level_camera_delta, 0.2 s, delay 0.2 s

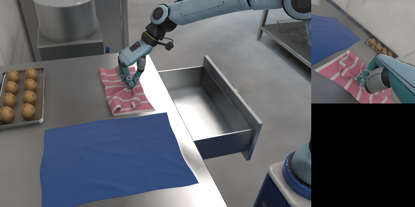R -69 624 897, -2 100 -1, -92 -2 -38, 0, tips 18 54 146, 26 61 150, 6 61 149, -15 58 144, -33 60 130. Camera 1509, 2 63 78, 100 -3 0

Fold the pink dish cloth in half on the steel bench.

R507509500500505500500t506538478i497475488m500487493r500500500l500500500
